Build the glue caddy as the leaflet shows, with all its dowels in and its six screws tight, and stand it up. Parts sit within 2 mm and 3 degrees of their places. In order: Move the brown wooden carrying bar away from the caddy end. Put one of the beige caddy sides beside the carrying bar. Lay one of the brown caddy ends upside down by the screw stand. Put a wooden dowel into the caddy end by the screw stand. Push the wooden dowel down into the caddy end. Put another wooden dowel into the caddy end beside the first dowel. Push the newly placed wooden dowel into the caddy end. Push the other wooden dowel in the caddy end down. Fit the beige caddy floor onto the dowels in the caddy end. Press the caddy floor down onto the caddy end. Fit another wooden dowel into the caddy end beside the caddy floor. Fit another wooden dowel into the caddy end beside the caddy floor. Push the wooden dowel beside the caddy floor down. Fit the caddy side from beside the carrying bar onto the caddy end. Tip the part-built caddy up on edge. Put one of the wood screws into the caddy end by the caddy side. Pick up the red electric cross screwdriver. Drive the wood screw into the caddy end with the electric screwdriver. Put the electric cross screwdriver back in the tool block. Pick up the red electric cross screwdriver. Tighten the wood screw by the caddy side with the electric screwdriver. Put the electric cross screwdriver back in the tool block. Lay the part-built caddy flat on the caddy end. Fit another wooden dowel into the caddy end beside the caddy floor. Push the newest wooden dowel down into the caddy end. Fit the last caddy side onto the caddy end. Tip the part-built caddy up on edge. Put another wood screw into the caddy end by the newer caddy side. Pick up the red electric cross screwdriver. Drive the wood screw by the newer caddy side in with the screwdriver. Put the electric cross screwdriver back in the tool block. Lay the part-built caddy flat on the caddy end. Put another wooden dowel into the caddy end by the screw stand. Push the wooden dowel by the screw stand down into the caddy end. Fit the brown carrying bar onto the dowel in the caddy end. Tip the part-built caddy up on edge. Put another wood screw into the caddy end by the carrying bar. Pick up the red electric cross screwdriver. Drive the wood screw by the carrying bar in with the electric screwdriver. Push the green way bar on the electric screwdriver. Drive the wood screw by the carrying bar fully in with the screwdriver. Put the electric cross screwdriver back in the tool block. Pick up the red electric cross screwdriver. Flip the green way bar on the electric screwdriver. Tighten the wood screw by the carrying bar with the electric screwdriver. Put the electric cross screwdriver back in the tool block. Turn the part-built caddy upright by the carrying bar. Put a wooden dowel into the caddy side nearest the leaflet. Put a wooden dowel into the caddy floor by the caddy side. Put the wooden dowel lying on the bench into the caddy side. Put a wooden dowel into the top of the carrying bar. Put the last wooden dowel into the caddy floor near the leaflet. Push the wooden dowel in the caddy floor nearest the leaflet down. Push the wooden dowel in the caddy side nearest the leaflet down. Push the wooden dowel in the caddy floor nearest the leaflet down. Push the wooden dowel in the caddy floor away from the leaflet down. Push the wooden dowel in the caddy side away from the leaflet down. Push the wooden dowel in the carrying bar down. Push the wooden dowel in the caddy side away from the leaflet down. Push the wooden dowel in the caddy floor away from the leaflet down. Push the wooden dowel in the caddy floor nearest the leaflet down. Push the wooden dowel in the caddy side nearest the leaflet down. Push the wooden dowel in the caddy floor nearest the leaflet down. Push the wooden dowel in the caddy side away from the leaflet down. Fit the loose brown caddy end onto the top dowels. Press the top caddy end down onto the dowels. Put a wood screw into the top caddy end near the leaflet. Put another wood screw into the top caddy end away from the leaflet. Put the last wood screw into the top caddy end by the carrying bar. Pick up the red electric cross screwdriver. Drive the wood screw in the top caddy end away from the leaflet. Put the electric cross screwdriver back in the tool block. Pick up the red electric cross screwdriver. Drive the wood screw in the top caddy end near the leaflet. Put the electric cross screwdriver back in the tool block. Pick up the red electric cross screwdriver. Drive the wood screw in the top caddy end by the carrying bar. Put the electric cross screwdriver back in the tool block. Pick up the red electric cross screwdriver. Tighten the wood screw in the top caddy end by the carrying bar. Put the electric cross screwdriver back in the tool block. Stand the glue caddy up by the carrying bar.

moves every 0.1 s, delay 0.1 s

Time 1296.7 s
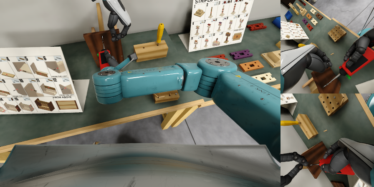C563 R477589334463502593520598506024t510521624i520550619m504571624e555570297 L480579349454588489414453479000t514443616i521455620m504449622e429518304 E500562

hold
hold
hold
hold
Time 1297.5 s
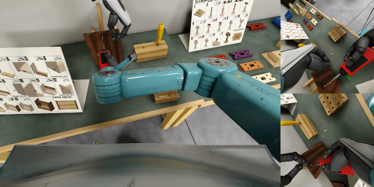C563 R477589334463502593520598506024t510521624i520550619m504571624e555570297 L480579349454588489414453479000t514443616i521455620m504449622e429518304 E500562

hold
hold
hold
hold
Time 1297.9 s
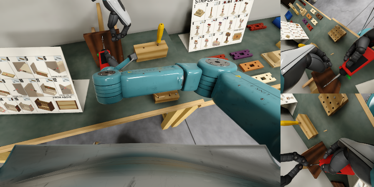C563 R477589334463502593520598506024t510521624i520550619m504571624e555570297 L480579349454588489414453479000t514443616i521455620m504449622e429518304 E500562

hold
hold
hold
hold
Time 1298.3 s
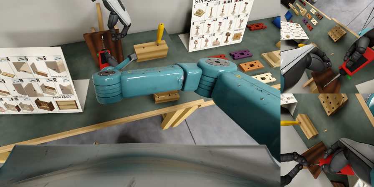C563 R477589334463502593520598506024t510521624i520550619m504571624e555570297 L480579349454588489414453479000t514443616i521455620m504449622e429518304 E500562

hold
hold
hold
hold
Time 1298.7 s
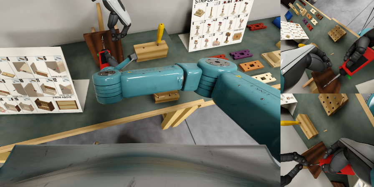C563 R477589334463502593520598506024t510521624i520550619m504571624e555570297 L480579349454588489414453479000t514443616i521455620m504449622e429518304 E500562

hold
hold
hold
hold
